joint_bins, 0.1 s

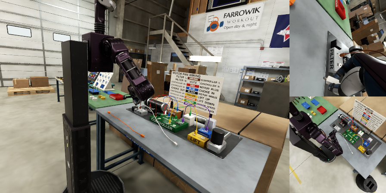R joints 13 51 -67 130 0 -55 18, 323 -91 110, 28 -18 -94, 56 83 1, 4, tips 14 27 104, 14 48 105, 6 38 54, -8 35 48, -18 35 43. Torso joints 882. Base. Camera -320 -919 463, 63 74 -24, 77 -63 8

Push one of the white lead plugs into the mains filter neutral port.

130 123 124 126 120 128 119 0 128 128 128 128 128 128 128 128 128 128 128 128 128 128 128 128 128 128 128
